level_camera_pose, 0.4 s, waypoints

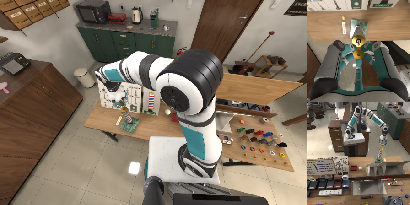R -217 576 369, 1 100 0, 40 0 -92, 27, tips 0 -22 145, 20 -7 145, 12 17 145, -13 17 145, -20 -7 145. Base. Camera 936, 0 84 54, 100 0 0
R446644342501600500540500408027t500500500i500500500m500500500r500500500l500500500 B500500500

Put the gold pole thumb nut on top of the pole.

R446645342500600500557500418012t500505497i492503496m494494496r506493496l508502496
